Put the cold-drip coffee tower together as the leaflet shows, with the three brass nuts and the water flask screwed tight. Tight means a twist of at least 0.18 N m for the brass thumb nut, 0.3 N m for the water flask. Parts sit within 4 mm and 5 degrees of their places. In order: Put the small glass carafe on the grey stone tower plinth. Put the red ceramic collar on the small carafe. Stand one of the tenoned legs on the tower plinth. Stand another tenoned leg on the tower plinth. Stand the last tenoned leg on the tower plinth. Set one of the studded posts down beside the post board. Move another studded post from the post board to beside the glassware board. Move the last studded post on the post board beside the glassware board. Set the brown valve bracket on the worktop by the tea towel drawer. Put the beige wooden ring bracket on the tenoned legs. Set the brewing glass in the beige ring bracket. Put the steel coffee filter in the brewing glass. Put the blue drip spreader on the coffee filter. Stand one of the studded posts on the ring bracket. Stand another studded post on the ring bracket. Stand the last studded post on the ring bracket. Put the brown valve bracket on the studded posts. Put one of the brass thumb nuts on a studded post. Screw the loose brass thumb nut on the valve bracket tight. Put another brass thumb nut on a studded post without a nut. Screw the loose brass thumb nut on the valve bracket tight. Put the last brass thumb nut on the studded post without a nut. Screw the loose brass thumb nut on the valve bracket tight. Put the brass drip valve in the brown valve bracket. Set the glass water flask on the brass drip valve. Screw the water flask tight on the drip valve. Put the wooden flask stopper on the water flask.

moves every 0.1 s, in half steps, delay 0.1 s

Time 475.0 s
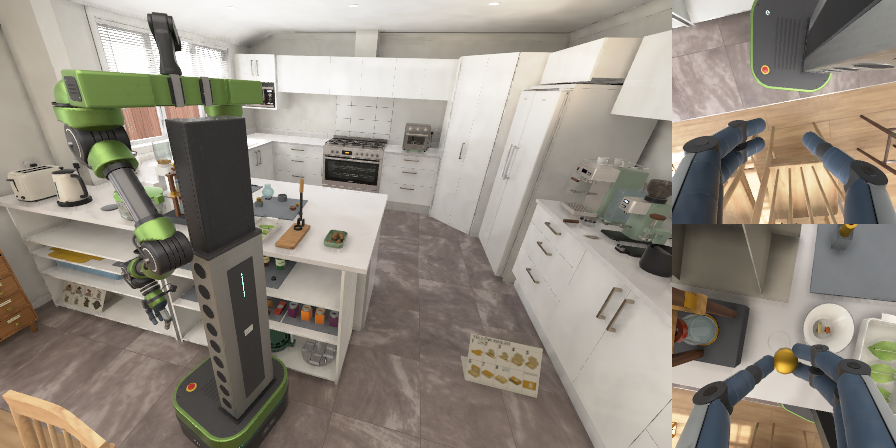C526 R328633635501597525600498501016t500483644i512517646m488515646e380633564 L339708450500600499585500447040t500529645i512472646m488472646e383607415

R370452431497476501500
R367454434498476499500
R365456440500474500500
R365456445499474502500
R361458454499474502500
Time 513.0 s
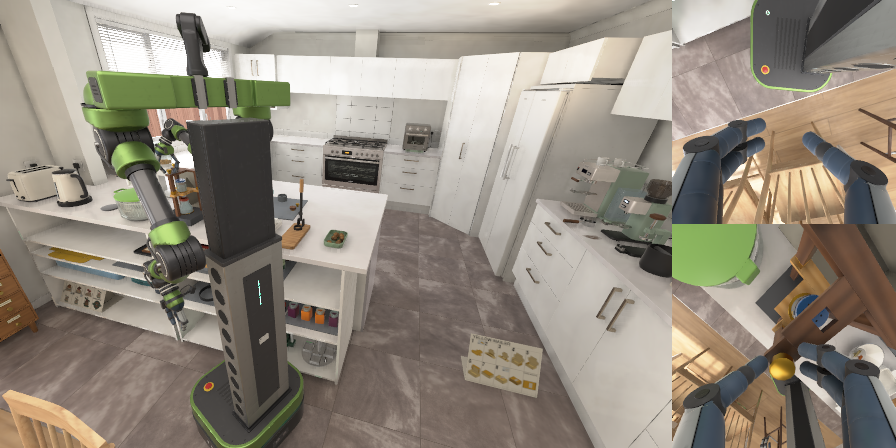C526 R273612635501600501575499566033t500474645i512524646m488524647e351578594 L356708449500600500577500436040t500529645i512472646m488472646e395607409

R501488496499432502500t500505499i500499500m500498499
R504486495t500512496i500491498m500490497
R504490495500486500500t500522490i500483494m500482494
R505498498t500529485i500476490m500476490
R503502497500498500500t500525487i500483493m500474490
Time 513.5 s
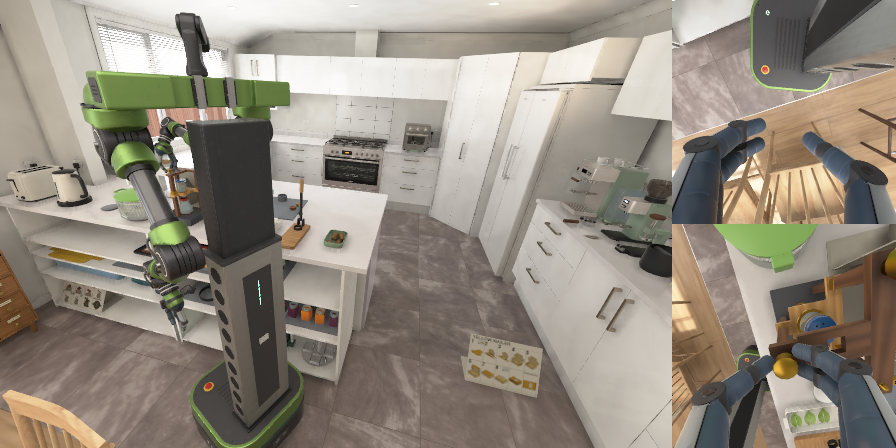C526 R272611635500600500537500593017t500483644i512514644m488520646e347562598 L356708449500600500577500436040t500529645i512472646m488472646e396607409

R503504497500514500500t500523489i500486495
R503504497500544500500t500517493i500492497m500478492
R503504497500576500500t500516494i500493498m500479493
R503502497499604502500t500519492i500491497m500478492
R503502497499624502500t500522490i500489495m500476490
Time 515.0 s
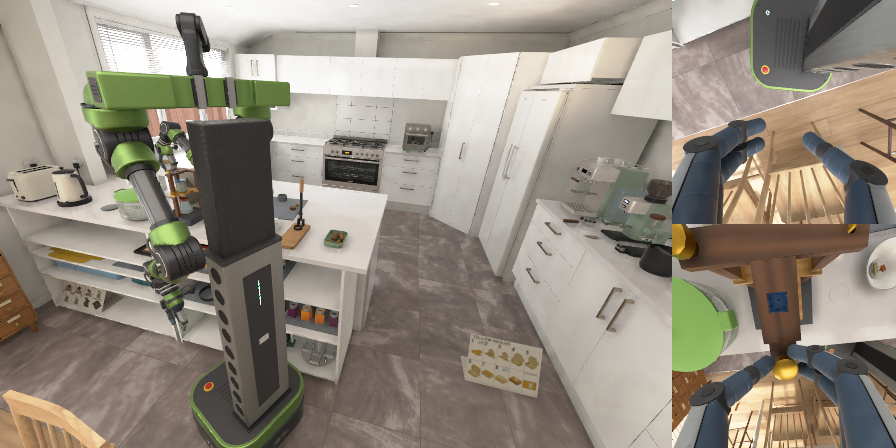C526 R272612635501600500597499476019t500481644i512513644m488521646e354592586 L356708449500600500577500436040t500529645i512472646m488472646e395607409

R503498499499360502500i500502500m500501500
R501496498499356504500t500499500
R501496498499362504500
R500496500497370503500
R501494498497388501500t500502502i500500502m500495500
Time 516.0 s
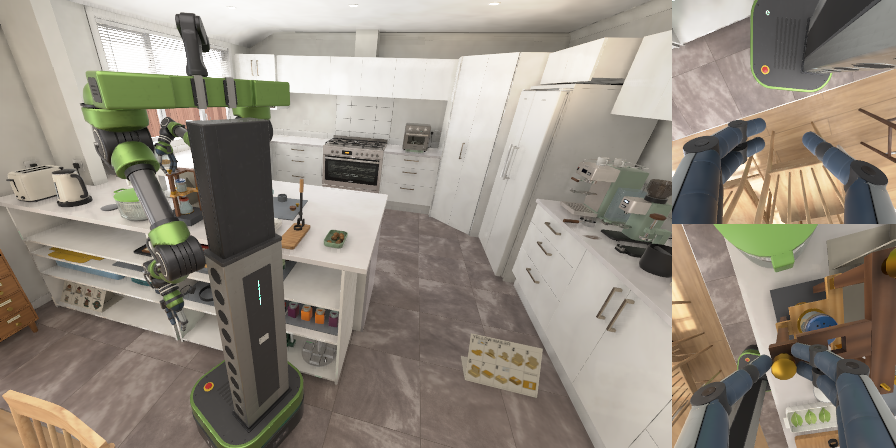C526 R272611635500600500538500593023t500478646i512516647m488519647e346562597 L356708449500600500577500436040t500529645i512472646m488472646e395607409

R503496499t500519492i500487495m500484494
Rt500518492i500489496m500480492
Rt500521490i500488495m500478491
Rt500523489i500486494m500476490
R505500498t500526487i500484493m500474488
R505502498t500527486i500483492m500473487
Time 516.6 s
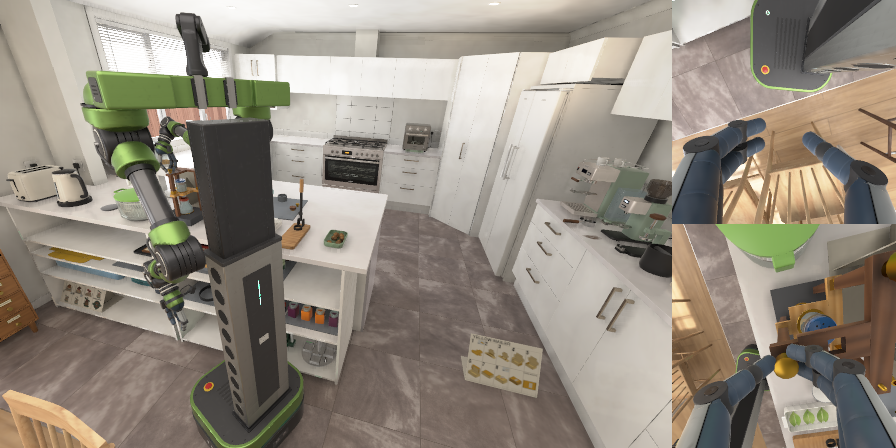C526 R272611635500600500537500593015t500483644i512511645m488519647e346560598 L356708449500600499577500436040t500529645i512472646m488472646e396607409

R505504498t500526486
R503506499500508500500i500485493m500473488
R503506499500538500500
R503504499500570500500
R503504499500600500500
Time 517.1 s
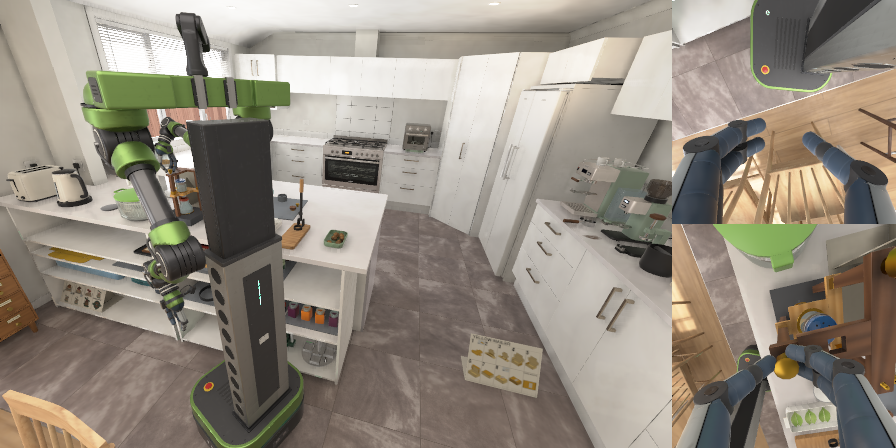C526 R272611635500600500541500591014t500484644i512510644m488519646e347562597 L356708449500600500577500436040t500529645i512472646m488472646e396607409

R503504497499620502500
R504504495499634502500
R504504495499642502500
R502504494499646502500
R502504494501648503500
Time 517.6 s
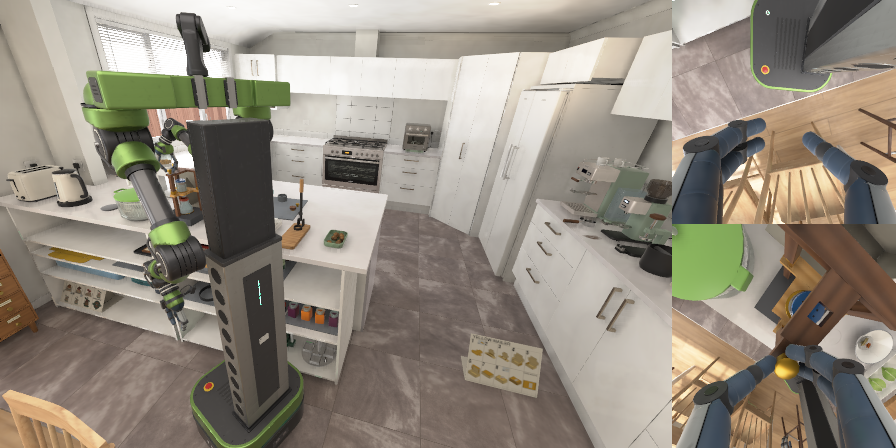C526 R273611635501600500593499537014t500484644i512510644m488519646e352584592 L356708449500600500577500436040t500529645i512472646m488472646e395607409

R500504496501624503500t500513495i500492497m500485495
R500504496501582503500t500500501i500499500m500499500
R500504496501518503500t500499500i500501500m500501500
R501504496502452501500t500498499i500503500m500503500
R503502499500400500500t500498499i500504500m500504500
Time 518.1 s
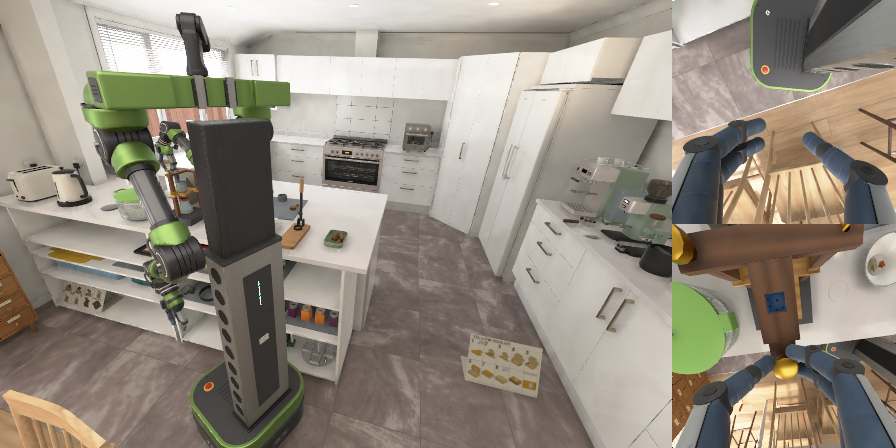C526 R272611635500600499595500468017t500481645i512511644m488520647e353592585 L356708449500600500577500436040t500529645i512472646m488472646e395607409

R503500499500372500500t500495500i500510501m500505500
R502496501499360502500t500494501i500512501m500503500
R501496498499356504500t500495501i500510501m500501500
R500496500499360504500t500498501i500505501
R501496498499368504500i500501501
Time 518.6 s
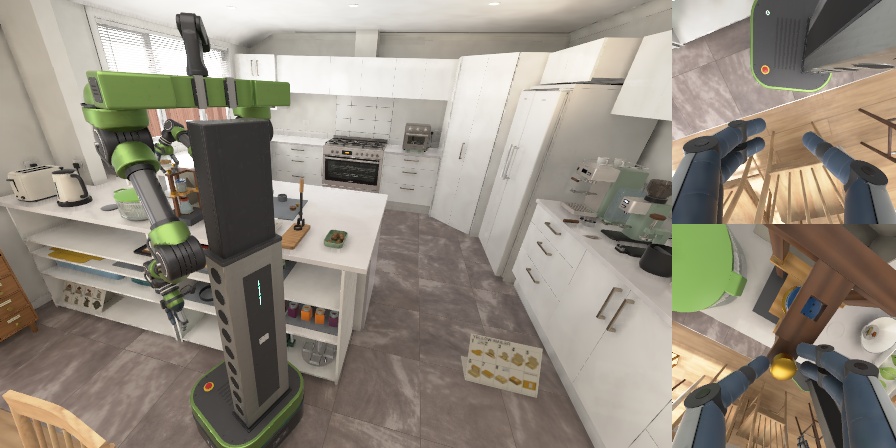C526 R273612635501600500590499543032t500475645i512523646m488525647e352584592 L356708449500600500577500436040t500529645i512472646m488472646e396607409

R501496498497382501500t500503501i500497501m500495500
R501490496497416501500t500511500i500489500m500489500
R504484495497450501500t500507498i500495499m500494499
R504488495t500517493i500488495m500487495
R505494498t500524487i500482492m500479490
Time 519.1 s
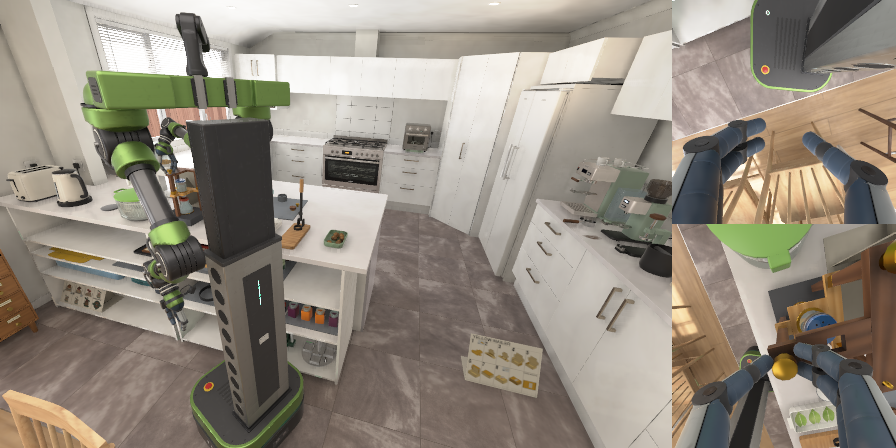C526 R272611635500600500540500592021t500480645i512518646m488519647e347562597 L356708449500600500577500436040t500529645i512472646m488472646e396607409

R503502497t500525487i500482492m500476489
R503506497500506500500t500525487i500483493m500474488
R503506497500534500500t500522490i500486495m500476490
R503502497500566500500t500516493i500490497m500480492
R503500499500598500500t500516494i500491497m500481493
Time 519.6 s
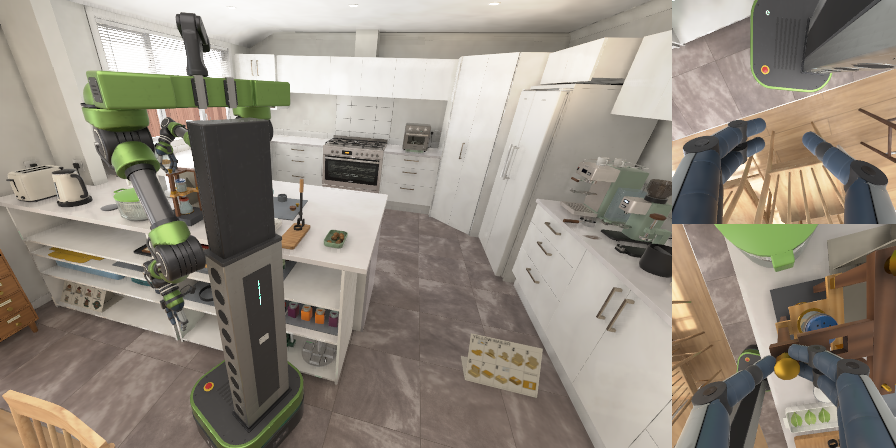C526 R272611635500600500540500592015t500484643i512513644m488519646e347563597 L356708449500600500577500436040t500529645i512472646m488472646e396607409

R503500497500620500500t500519492i500488496m500478491
R503500497500634500500t500522490i500486494m500476490
R504500495499642502500t500525488i500484493m500474489
R504500495501646503500m500474488
R501500496501648503500t500524488
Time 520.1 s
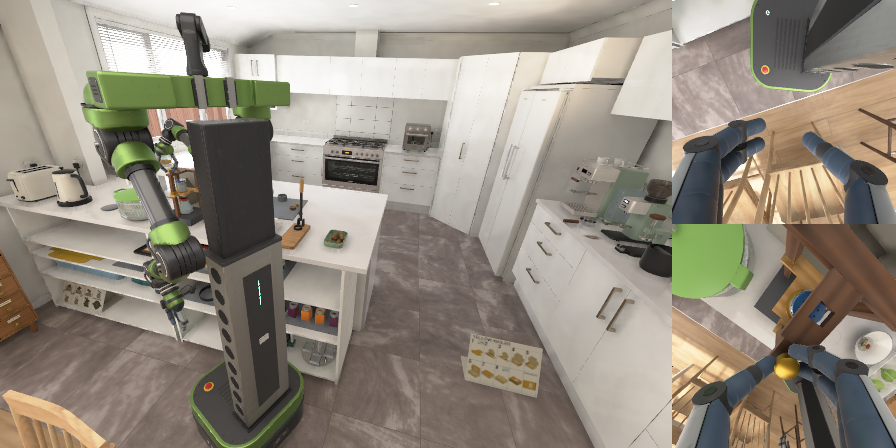C526 R273612635501600500592499539015t500484643i512513644m488519646e352584592 L356708449500600499577500436040t500529645i512472646m488472646e396607409

R501500498501628503500t500514495i500491497m500485495
R499500497501586503500t500501500i500499500m500498500
R499500497502524501500t500499500i500501500m500501500
R501500498502456501500t500498500i500503500m500502500
R503500499502404501500t500497500i500504500m500503500
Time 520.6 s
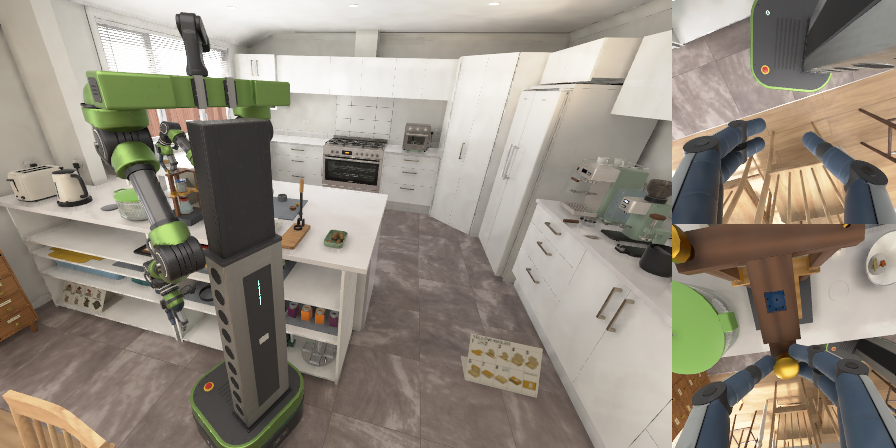C526 R273612635500600499594500467018t500482644i512514645m488520647e354592585 L356708449500600500577500436040t500529645i512472646m488472646e395607409

R502500501500374500500m500503500
R502498501499362502500t500499499
R500496500499356502500
R501496498499360502500
R501496498499368502500
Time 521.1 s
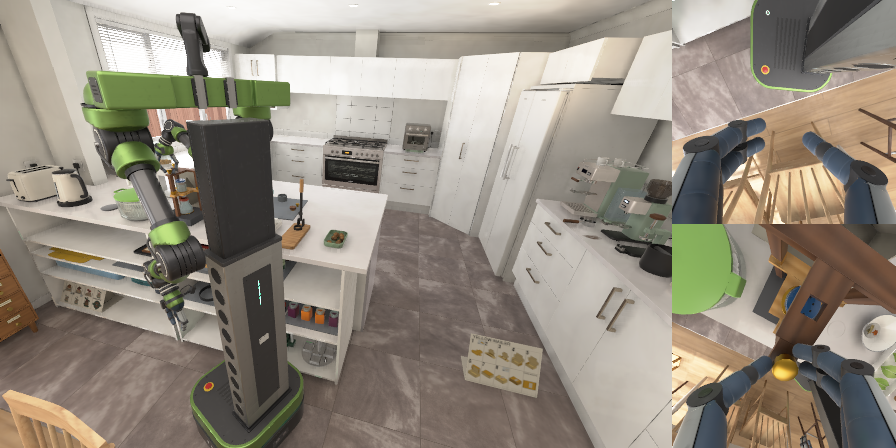C526 R273612635501600500591499541025t500479643i512518645m488524647e352584592 L356708449500600500577500436040t500529645i512472646m488472646e395607409

R501496498497380501500t500495502i500501502m500496500
R503490497497412503500i500499502m500495500
R504486495497446501500m500495500
Ri500496500m500495500
R503496497i500496500m500495500
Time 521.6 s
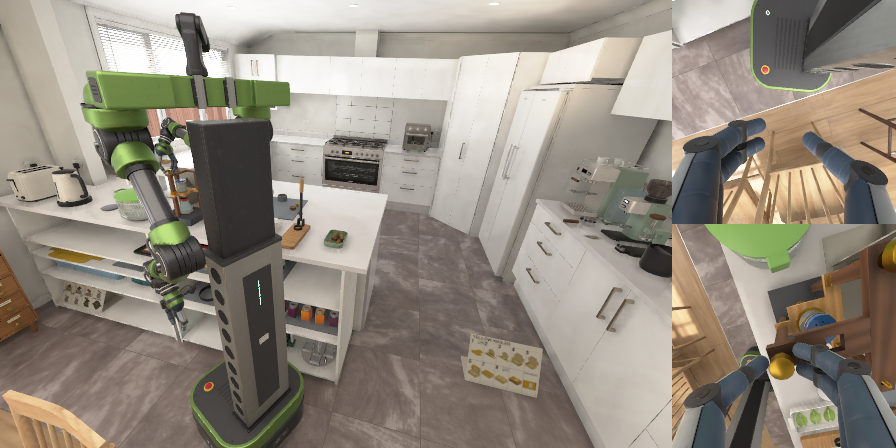C526 R272611635500600500540500591027t500474645i512518647m488520647e347563597 L356708449500600500577500436040t500529645i512472646m488472646e396607409

R503502497t500503499i500498499m500498499
R503506499500502500500t500513497i500491497m500492497
R503506499500530500500t500523491i500484493m500484493
R503504499500564500500t500528487i500478490m500478490
R503502497500596500500
